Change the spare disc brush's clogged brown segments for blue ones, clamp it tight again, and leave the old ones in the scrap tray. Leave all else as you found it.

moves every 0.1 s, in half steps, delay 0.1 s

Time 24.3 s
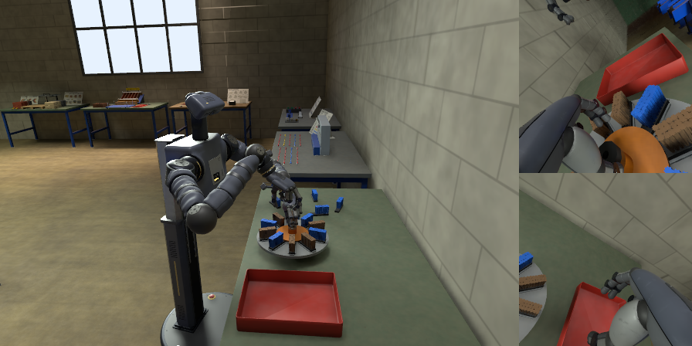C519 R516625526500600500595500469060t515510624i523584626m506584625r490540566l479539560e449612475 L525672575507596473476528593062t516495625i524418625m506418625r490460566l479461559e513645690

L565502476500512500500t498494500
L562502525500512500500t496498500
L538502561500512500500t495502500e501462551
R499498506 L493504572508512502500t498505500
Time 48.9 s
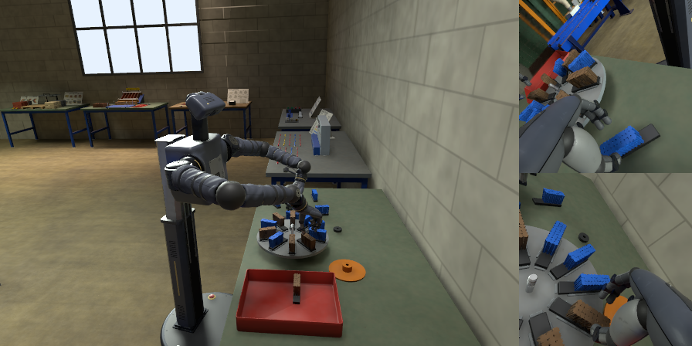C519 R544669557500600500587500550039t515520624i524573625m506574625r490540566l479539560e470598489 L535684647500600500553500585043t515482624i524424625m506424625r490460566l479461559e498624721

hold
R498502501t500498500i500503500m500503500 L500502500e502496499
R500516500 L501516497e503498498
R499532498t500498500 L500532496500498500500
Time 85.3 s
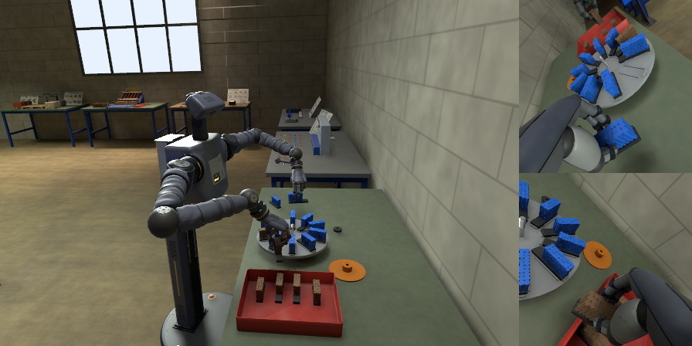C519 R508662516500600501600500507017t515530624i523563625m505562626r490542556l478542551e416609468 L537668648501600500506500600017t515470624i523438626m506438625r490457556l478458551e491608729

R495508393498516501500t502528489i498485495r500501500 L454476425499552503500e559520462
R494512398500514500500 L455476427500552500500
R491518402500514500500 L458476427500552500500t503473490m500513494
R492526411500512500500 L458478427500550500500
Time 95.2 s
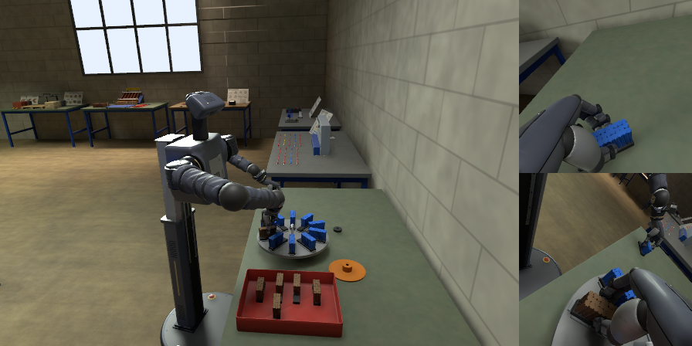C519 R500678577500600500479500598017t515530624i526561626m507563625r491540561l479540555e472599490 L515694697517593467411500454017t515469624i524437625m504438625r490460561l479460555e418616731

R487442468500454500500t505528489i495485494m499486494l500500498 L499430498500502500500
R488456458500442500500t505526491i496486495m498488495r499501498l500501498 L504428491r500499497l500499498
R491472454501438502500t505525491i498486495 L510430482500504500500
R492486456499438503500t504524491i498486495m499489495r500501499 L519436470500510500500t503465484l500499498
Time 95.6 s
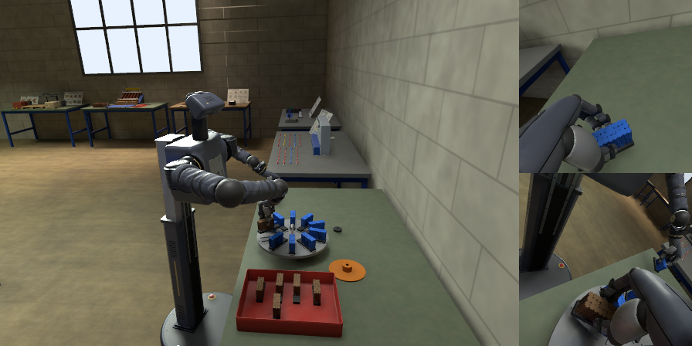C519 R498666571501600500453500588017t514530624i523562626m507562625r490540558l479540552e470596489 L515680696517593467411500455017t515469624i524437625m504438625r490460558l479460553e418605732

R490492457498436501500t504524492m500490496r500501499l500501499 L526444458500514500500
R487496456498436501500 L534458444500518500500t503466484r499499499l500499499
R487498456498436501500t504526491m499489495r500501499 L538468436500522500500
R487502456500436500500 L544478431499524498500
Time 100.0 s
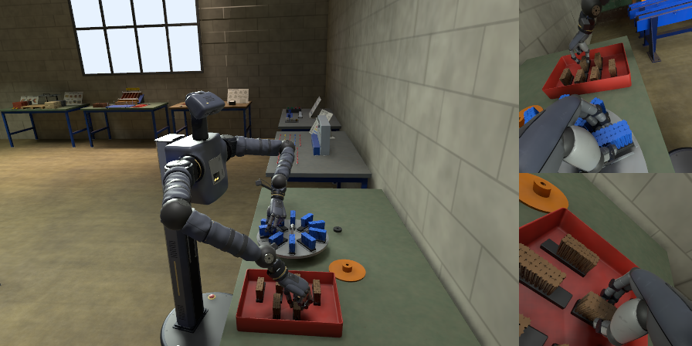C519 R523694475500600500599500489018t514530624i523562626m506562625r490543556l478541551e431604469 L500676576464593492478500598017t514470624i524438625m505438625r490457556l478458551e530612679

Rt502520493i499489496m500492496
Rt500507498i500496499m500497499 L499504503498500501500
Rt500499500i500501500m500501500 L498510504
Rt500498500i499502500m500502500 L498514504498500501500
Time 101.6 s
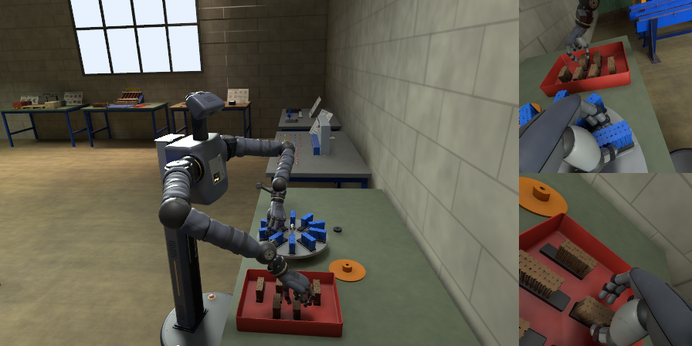C519 R523690475500600500599500488039t515520624i524573625m506573625r490541564l478540558e430603469 L500680576464593491479501598019t514471624i523437625m506437625r490457556l478458551e529615680

R558466560 L504470502t500503500i500496500m500496500
R566482565r500499501 L511448507t500511500i500489500m500489500r500502503l501502502
R569494570 L535440519500498496500t501509500i500491500r500501503l500501503
R568500573 L560446529502496492500r500502506l501502506
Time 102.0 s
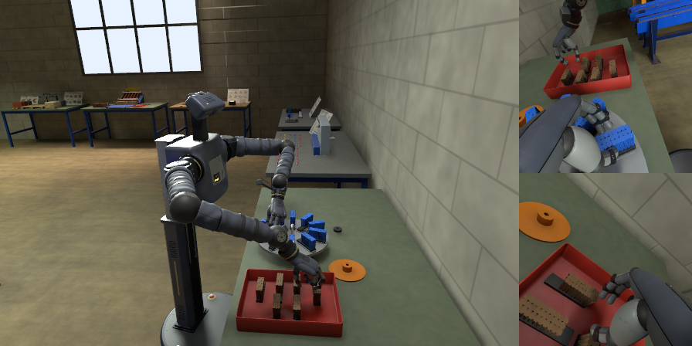C519 R535682487500600500599500489039t515520624i524573625m506573625r490540566l479540559e440599471 L501674576464593491478501598030t514476624i523431625m506431625r490457557l478458551e529612681

R568504576 L580460538504494491500i500498500r500501504l500501503e487458543
R569502575500498500500 L589474542504494491500m501499500
R569504575 L595486545503494489500r500500502l500500502
R570506572 L598494545504496488500r500500502
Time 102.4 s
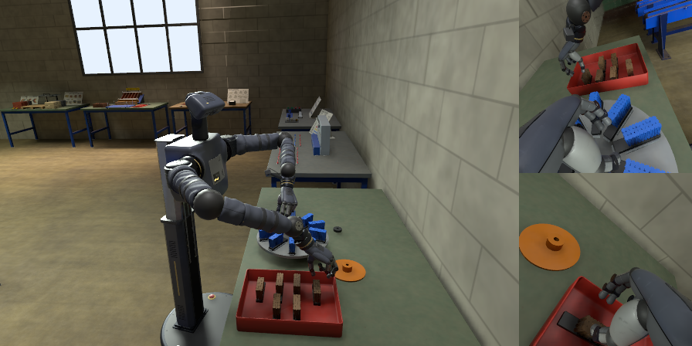C519 R549682503499600500599501490039t515520624i524573625m506573625r490540566l479540559e457601479 L517665584470595491475501597043t515482624i523425625m506424625r490459562l478460556e527603690

R570504572 L601494546504496488500r500500502
R569502575 L601496546504494488500r500500502l500500502
R566506572 L597498544504494488500r500500502e492494517
R562510570501498497500 L594500543504494488500
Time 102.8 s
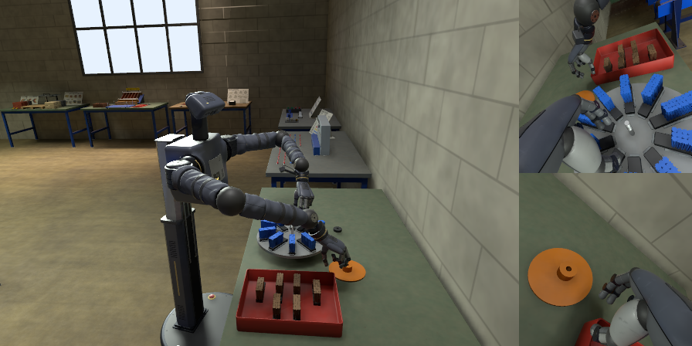C519 R564684518499600500600501490039t515520624i524573625m506573625r490540566l479540559e472603490 L538664594479597493471501596043t515482624i523425625m507424626r490459564l478460558e523603697

R561512566 L591500541504494488500
R559516558 L582506539504494491500l501500500
R543524544 L563516527503496493500
R527528528 L541524517503498493500
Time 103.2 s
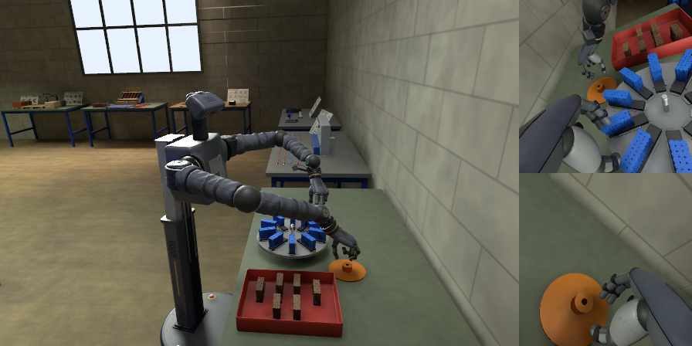C519 R577686532500600500600500491039t515520624i524573625m506573625r490540566l479540559e484608504 L558665603487599495467501595043t515482624i523425625m507424626r490459566l478461559e522604698

R512518512 L519518507
L506506501
hold
hold
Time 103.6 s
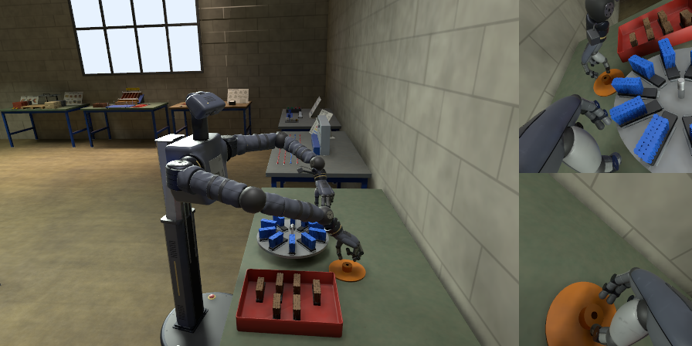C519 R581690536500600500600500491039t515520624i524573625m506573625r490540566l479540559e487612510 L564668605489599496467500594043t515482624i523425625m507424626r490459566l479460559e523605697

R501516497t500496500i500505500m501505500
R501534497t500490500i500511500m501510500
R502542499
R502540499
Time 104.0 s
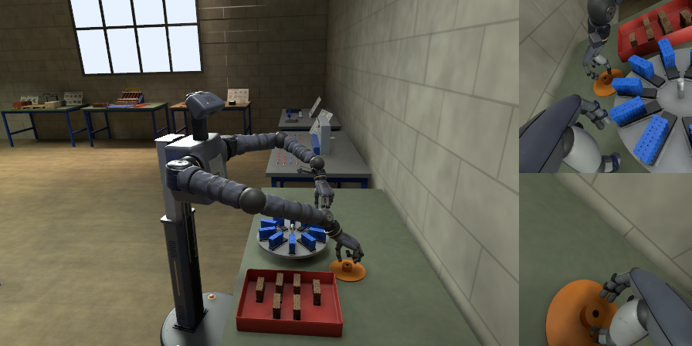C519 R581695536500600500600500491052t515514624i524580625m507580625r490540566l479540559e487616512 L564668605490599496467500594043t515482624i523425625m507424626r490459566l479460559e523605697

R500530500
R500520500
R501510497
hold
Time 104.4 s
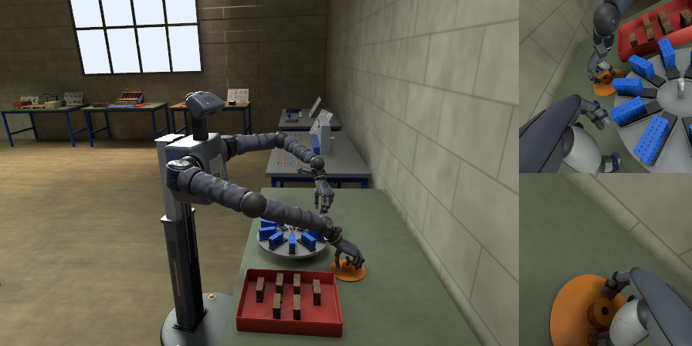C519 R581700536500600500600500491059t515510624i524584625m507583625r490540566l479540559e487619514 L564668605490599496466500594043t515482624i523425625m507424626r490459566l479460559e523605697

hold
hold
Rt500510500i500491500m500492500 Lt500508500i500491500m500491499
Rt500514500i500487500m500488500 Lt500509500i500490500m500491499
Rt500513500i500488500m500488500 Lm500493500
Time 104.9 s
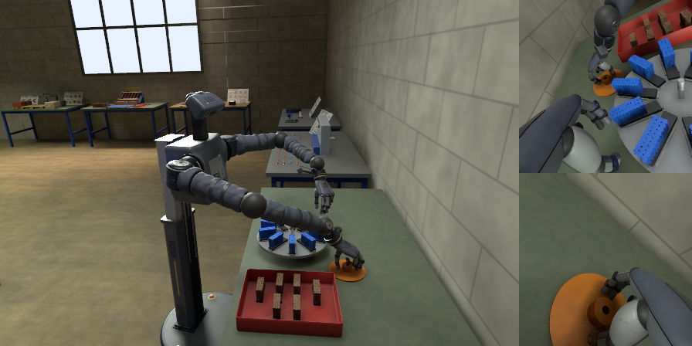C519 R581701536500600500600500491055t515512624i524582625m507582625r490540566l479540559e487619514 L564668605490599496466500594046t515484624i523423625m507422625r490459566l479460559e523605697

Rt500511500i500488500m500488500
Rt500499499i500498500m500498500
Rt501513497i499496499m499496498r500501499l500500499
Rt503528491i498489497m499490495r500500497l500500497
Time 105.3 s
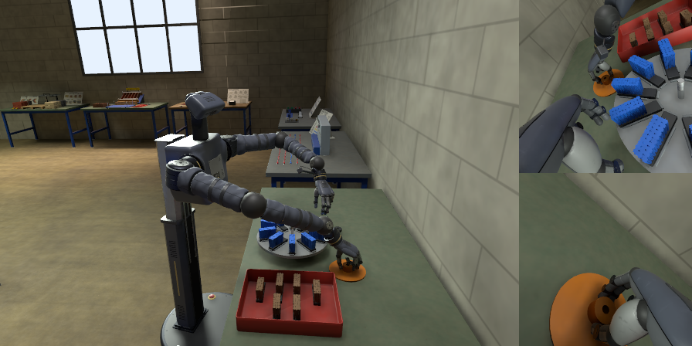C519 R581701535500600500600500491034t515521625i524570626m507570626r490540566l479540559e487619514 L564668605490599496466500594061t515491624i523415625m507415625r490459566l479460559e523605697

Rt504538486i498484495m499485494
R500484500t504535486i498483495m499485494r500500497 L507504503
R500458500t504537485i497480494m499481493r500500497l501501498 L519512507501498497500
R500430500l501501498 L532524513
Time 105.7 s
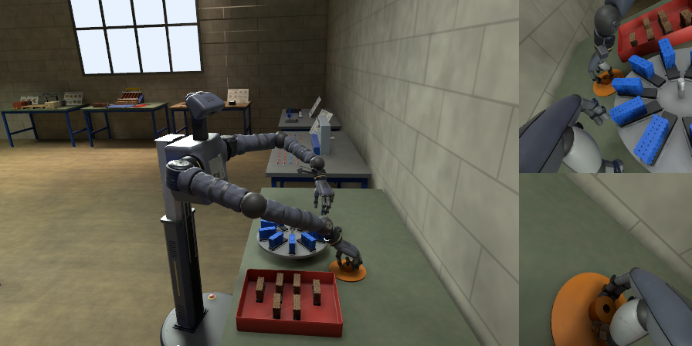C519 R581699536500600500600500491030t515525624i524570625m505570625r490540562l478540556e487617512 L565669605490599496466500594061t515491624i523415625m507415625r490459566l479460559e523606697

R498412501t503536486r500500497l501501498 L545534519501498494500
R495406503l500500498e496436479 L552540524503496493500e506514487
R489404509i498480494r500501497l500500498 L557542528503496493500e507514484
R473412521501504502500 L557540528502496492500
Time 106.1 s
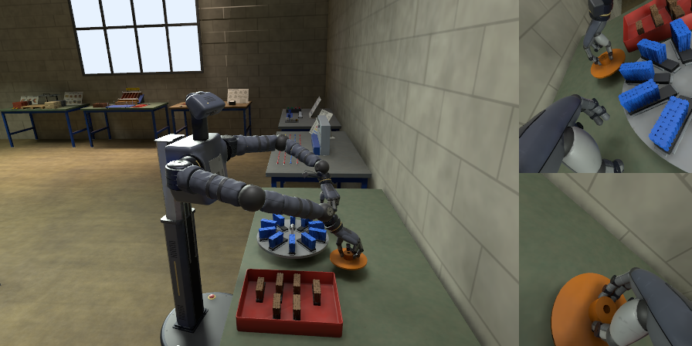C519 R580681536501600500600499491030t515525624i523570625m505569625r490540559l479541553e486604507 L575676610493600497464500593061t515491624i523415625m507415625r490459566l479460559e524609694

R456424539501506502500t503537485r500501498l500501498 L553542526502498492500
R439440554500508500500 L547542523503498493500
R428454566498508501500 L540542520503498493500
R424470570498510501500r500501499 L531542516503498493500
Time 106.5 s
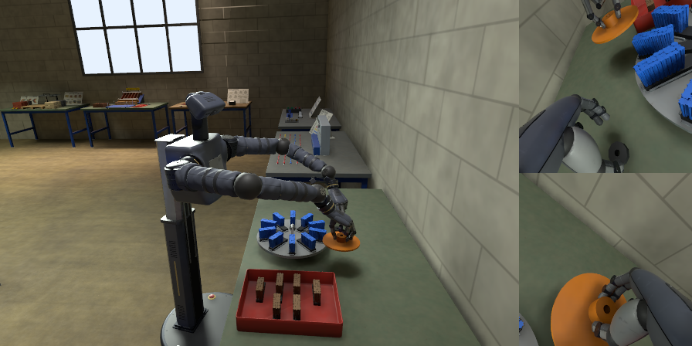C519 R572668543501600500599500487030t515525624i523569625m505569625r490541557l478541552e483595503 L585684615497600499463500593061t515491624i523415625m507415625r490459566l479460559e525614691

R420482573501510502500 L520536509
R418492574501510502500 L508526505
R417494575501510502500r499502499
R418494576500510500500
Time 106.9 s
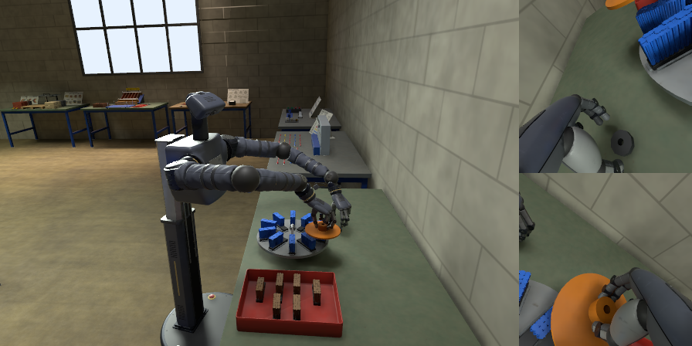C519 R556664558500600500598500480030t514525624i523569625m505570625r490542556l478542551e482589503 L590692617500600500462500593061t515491624i523415625m507415625r490459566l479460559e526619688

R419496575500510500500
R425500572499510503500
R430504566499510503500 L500500500
R442510554501508502500
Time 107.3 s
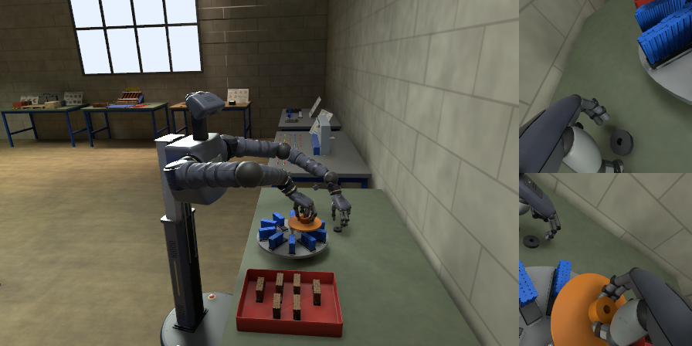C519 R539663573500600500596500473030t514525624i524569625m505570625r489543556l478542551e486588509 L590692617500600500462500593061t515491624i523415625m507415625r490459566l479460559e526619688

R459522540500506500500
R476522522
R491512508
R498500501501500502500
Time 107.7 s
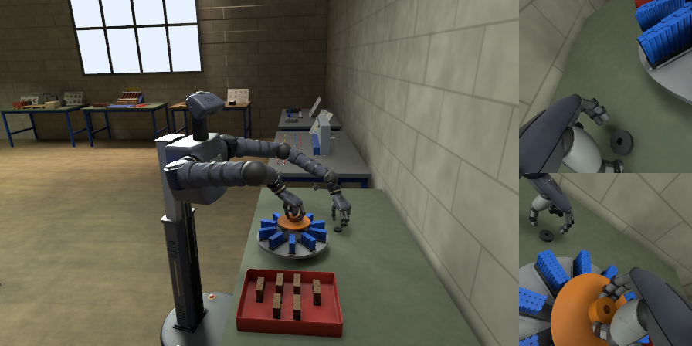C519 R529667582501600500595499468030t514525624i524569625m505569625r489543556l478542551e490590516 L590693617500600500462500593061t515491624i523415625m507415625r490459566l479460559e526619688

Rt503536485m501481492
hold
R497502502 L497508499
R494508506499500498500 L493522500
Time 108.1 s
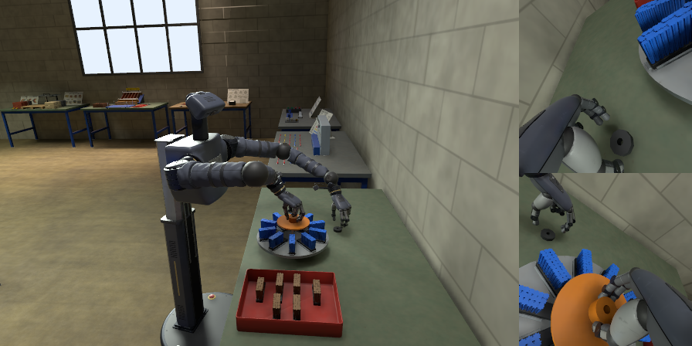C519 R529667582500600500595500468030t514525624i524569625m506570625r489543556l478542551e490590516 L590693617500600500462500593061t515491624i523415625m507415625r490459566l479460559e526619688

R493512504 L493534500
R495514503 L496538498
R497514502 L498534497
R497516499 L499524498
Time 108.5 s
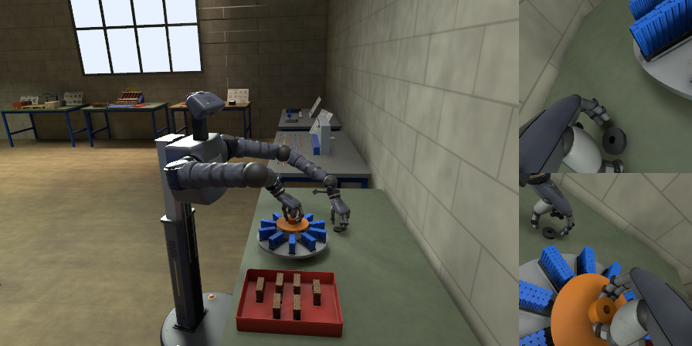C519 R528671583500600500595499468030t513525624i524569625m506570625r489543556l478542551e491592517 L589700617500600500462500593061t515491624i523415625m507415625r490459566l479460559e525623686

R497512499 L498512501
hold
R498500501 L498500501
hold
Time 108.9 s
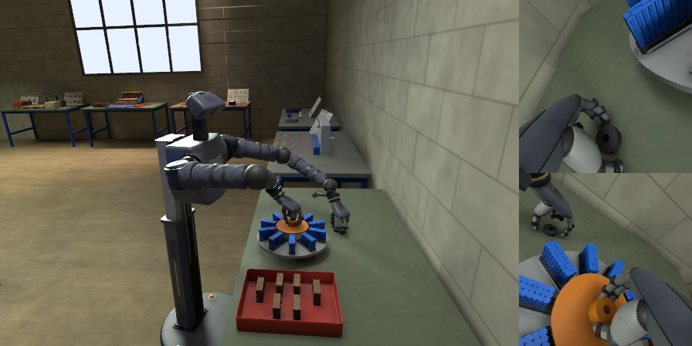C519 R528673583500600500595499468030t513525624i524569625m506570625r489543556l478542551e491594517 L589702617500600500462500593061t515491624i523415625m507415625r490459566l479460559e525624686

hold
R497512499
R497526499
R497534499
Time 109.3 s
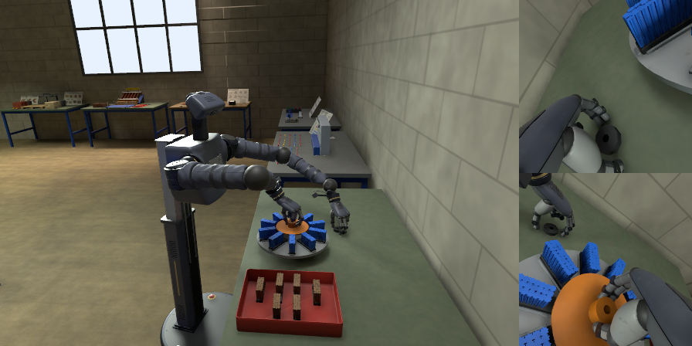C519 R528675583501600500595499468030t513525624i524569625m506570625r489543556l478542551e491594517 L589702617500600500462500593061t515491624i523415625m507415625r490459566l479460559e525624686

R497534499
R497528499
R497520499t505536486
R497510499
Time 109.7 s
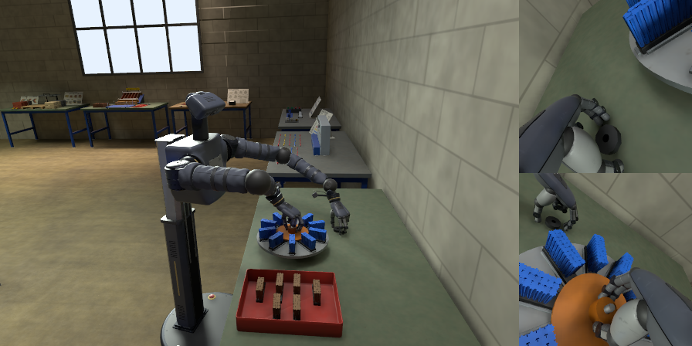C519 R528682583501600500595499468030t513525624i524569625m506570625r489543556l478542551e492599518 L589702617500600500462500593061t515491624i523415625m507415625r490459566l479460559e525624686

hold
hold
R497504499t504528491i498485496m499485495 Lt500494500i500505500m500504500
Rt501510498i499495499m500495499 Lt500487500i500513500m500512500
Rt500499500i500501500m500501500 Lt500487500m500512500
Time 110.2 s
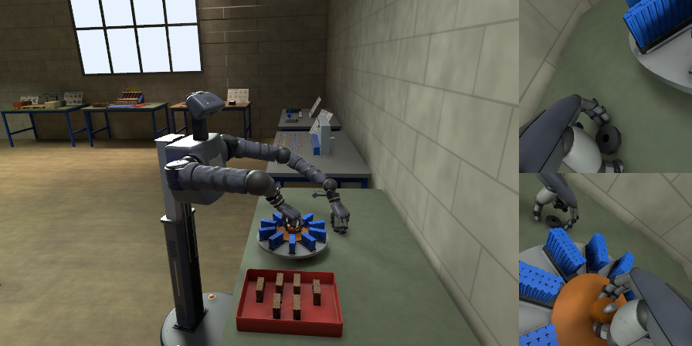C519 R528682583501600500595499468030t513525624i524569625m506570625r489543556l478542551e492600519 L589702617500600500462500593059t515490624i523416625m507416625r490459566l479460559e525624686

Rt500498500i500502500m500502500 Lt500489500i500512500m500512500
Rt500497500i500503500m500503500 Lt500491500i500510500m500508500
Rt500496500i500504500m500503500 Lt501489498i500504499m499506498r500500499l500500499
Rt501488500i499512500m500512500r500498504l501498502 Lt502473492i499509497m499512495r500500497l500500497
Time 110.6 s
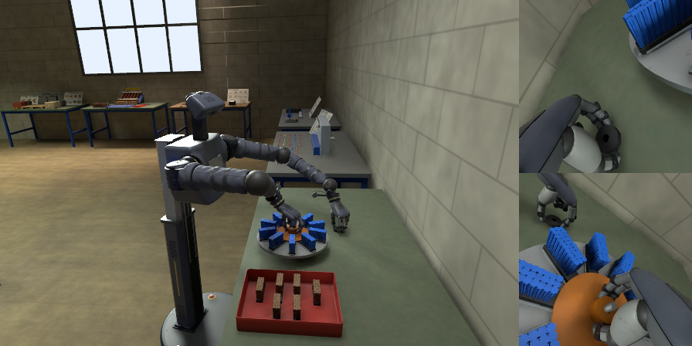C519 R528683583500600500595499468037t513522624i525572625m506574625r489543556l478542551e492600519 L589702616500600500462500593037t515481625i524430626m507428626r490459566l479460559e525624686

Rt501487500i499513500r500499503l501497503 Lt504461485i498515495m499517492
R500498500t502488500i499507500m500507500r500498507l500498505 Lt504464486r500500497
Rt501496500r500500504 Lt504463486i497521494m499522492r500500497l501499498
R500496500t501500500i500499500m500499500r500500504l501500503 L500494500l501499498e503490501
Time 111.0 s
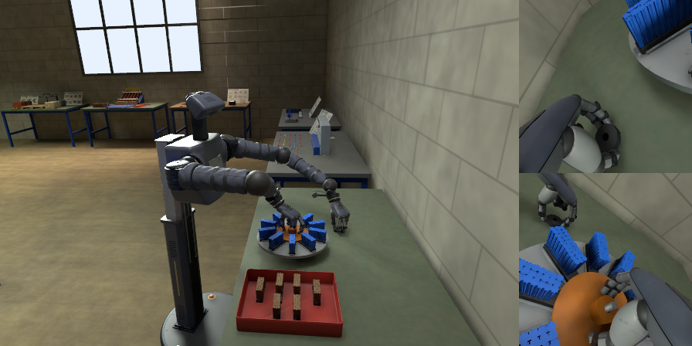C519 R528683583500600500595499468061t515508624i524584625m506584625r490541561l478539555e492600519 L589702617500600500462500593034t515477624i524428625m506427625r490459562l479460556e525624686

R500478500t500502500r500500502l501500502 L500472500r500500497l501499498e504478507
R498460497r500500502 L501446502t503462485l500500498e502464518
R491448477500494500500l500500502 L498424501500498500500r500499497l500500498
R483448457500488500500r500500501 L494412499500496500500
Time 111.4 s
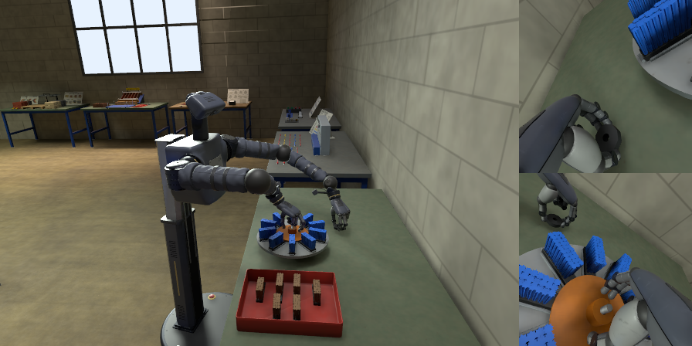C519 R528677582501600500595499469059t515510624i524583625m506583625r490541564l479539558e490595515 L589695617500600500462500592034t516478624i523429625m505429625r490459559l479459554e525618689

R477458439500482500500r500499501 L481410488500492500500r500499498l500499498
R472474428500480500500e446464423 L463418478500486500500
R467484424500478500500r500499501 L445432468500476500500t502462485r499499498
R466488422500476500500 L431446460500468500500
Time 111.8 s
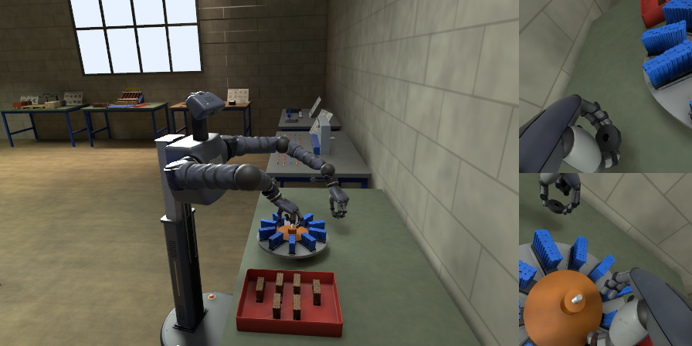C519 R524670571501600500598499479059t515510624i524583625m506583625r490541565l478539559e482589504 L585679615500600500456500590034t516478624i523429625m505429625r490458557l479459552e525609694

R467492419501476502500 L421462452501464502500
R467494415501476502500 L416474448499462503500
R467496415500476500500 L415484449499462503500
R465498416500476500500e386512429 L412486453500462500500
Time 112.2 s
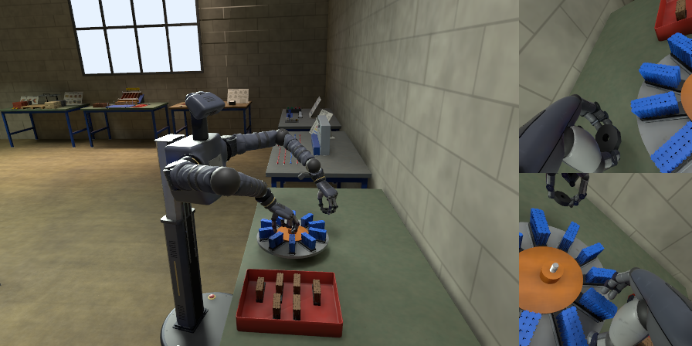C519 R517668554500600500600500497059t515510624i524583625m506583625r490540566l478539559e464586486 L569670605500600501436500577034t515478624i523429625m505429625r490458556l478458551e524600695

R467498419498476501500e385522439 L414486452500462500500
R466498422499476503500e381530448 L414486452500462500500
R470498425500478500500e384536461 L415490449500462500500
R471502426500478500500e392538473 L416492448500462500500
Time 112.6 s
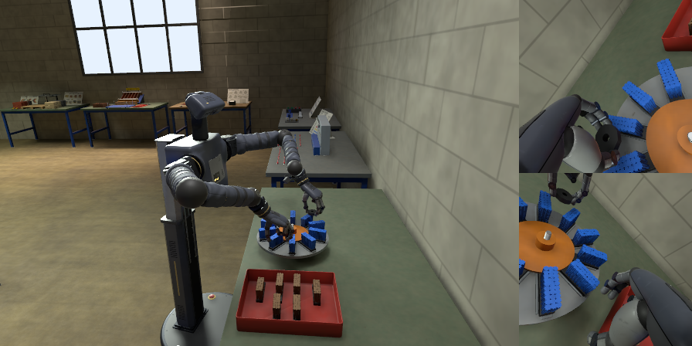C519 R509667536500600500599500515059t515510624i524583625m506583625r490540566l478539559e440590472 L551667595500600500417500556034t515478624i523429625m505429625r490458556l478458551e527601688

R472506428500480500500e402530482 L419494451500464500500
R475508433500482500500e419518491 L424498457501466502500t501462485r500499500
R482516452500486500500e449514496 L441512468501472502500
R489524474498490501500e478510499 L460522480501482502500
